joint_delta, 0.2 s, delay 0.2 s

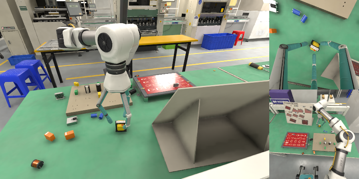R joints 126 25 -95 65 102 -97 -36, 813 -195 30, 0 0 -100, 25 97 0, 55, tips 0 -34 200, 29 17 200, -29 17 200. Torso joints 115. Base. Camera 1186 -255 398, -81 26 -53, 30 95 0

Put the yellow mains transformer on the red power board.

R488503500507494509504501t500500500i501500500m499500500 B500500500
